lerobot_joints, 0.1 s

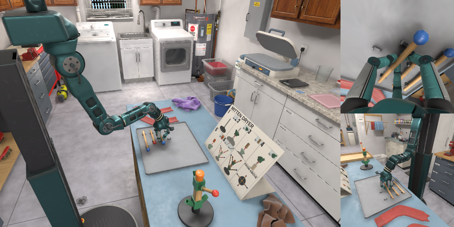R joints -8 10 87 -17 -61 -152, 503 29 27, 0 1 -100, -96 28 0, 13, tips 0 -8 152, 15 9 151, -16 9 153. Torso joints 806. Base. Camera 7 -872 834, 45 73 -52, 85 -52 1
{"j1.pos": -7.7, "j2.pos": 10.2, "j3.pos": 86.8, "j4.pos": -17.3, "j5.pos": -60.8, "j6.pos": -152.1, "grip.pos": 9, "thumb_x.pos": 0.0, "thumb_y.pos": -8.1, "thumb_z.pos": 152.1, "index_x.pos": 14.7, "index_y.pos": 8.5, "index_z.pos": 151.1, "middle_x.pos": -16.4, "middle_y.pos": 9.5, "middle_z.pos": 153.4, "t1.pos": 806.5, "forward.pos": 0.0, "left.pos": 0.0, "turn_left.pos": 0.0}

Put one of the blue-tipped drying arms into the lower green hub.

{"j1.pos": -7.7, "j2.pos": 10.2, "j3.pos": 86.8, "j4.pos": -17.3, "j5.pos": -60.8, "j6.pos": -152.1, "grip.pos": 12, "thumb_x.pos": 0.0, "thumb_y.pos": -14.1, "thumb_z.pos": 151.1, "index_x.pos": 17.6, "index_y.pos": 9.4, "index_z.pos": 152.0, "middle_x.pos": -15.4, "middle_y.pos": 9.5, "middle_z.pos": 152.4, "t1.pos": 806.5, "forward.pos": 0.0, "left.pos": 0.0, "turn_left.pos": 0.0}
